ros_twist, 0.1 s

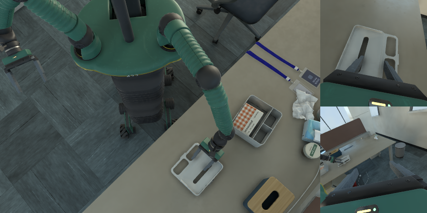R 238 -433 358, 81 30 -50, 30 -95 -9, 110. L 606 282 31, 38 -43 -82, -76 -65 0, 69. Base. Camera 751 133 1432, -31 -2 -95, 9 99 -5

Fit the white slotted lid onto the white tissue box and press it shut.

right_twist: {linear: {x: 0.000, y: 0.000, z: 0.000}, angular: {x: 0.00, y: 0.00, z: 0.00}}
right_gripper: {position: 0.110}
left_twist: {linear: {x: -0.003, y: 0.046, z: 0.146}, angular: {x: 0.01, y: 0.00, z: 1.06}}
left_gripper: {position: 0.059}
cmd_vel: {linear: {x: 0.000, y: 0.000}, angular: {z: 0.00}}
